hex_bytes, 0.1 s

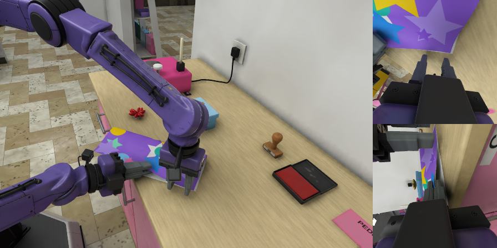R -79 498 450, 84 23 50, -9 95 -29, 5. L 16 490 387, -1 100 -3, 94 0 -35, 35. Camera 517, 4 60 80, 100 -7 0

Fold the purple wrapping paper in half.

800800800800800800FEA8137D673C80481D7E5332
